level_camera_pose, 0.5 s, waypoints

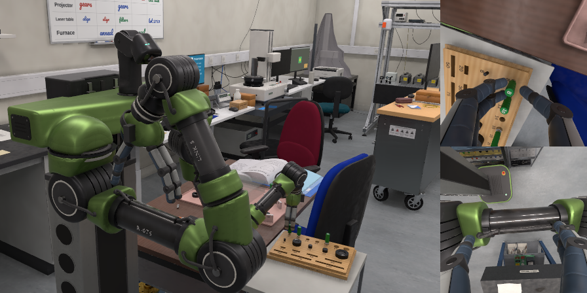R -143 325 773, 0 100 0, 88 0 -48, 126, tips 0 -75 146, 12 74 147, -12 74 147. L 304 778 1493, -4 99 -13, 28 13 95, 19, tips 0 18 145, 12 -19 146, -12 -18 146. Base. Camera 1586, 1 29 96, 100 -3 0
R464581443500600500588500452126t500500500i500500500m500500500 L576695623496599487528513595019t500500500i500500500m500500500 B500500500

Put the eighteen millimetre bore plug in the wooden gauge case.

L576690625496599487527513595020
